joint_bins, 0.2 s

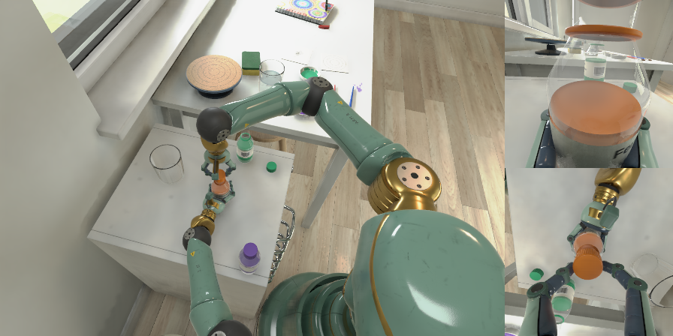R joints 99 53 -80 104 -90 98 -147, 432 -195 122, 0 0 -100, 95 31 0, 23, tips 0 -18 96, 0 16 96. L joints 71 0 -92 55 -1 39 151, 430 -224 42, -8 -100 0, -100 8 0, 8, tips 0 14 94, 0 -5 94. Torso joints 201. Camera 290 144 701, 10 -54 -83, -97 -24 4

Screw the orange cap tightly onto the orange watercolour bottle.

126 128 127 128 127 126 128 26 128 136 122 128 118 119 128 128 128 128 128 128 128 0 128 121 123 128 137 120 128
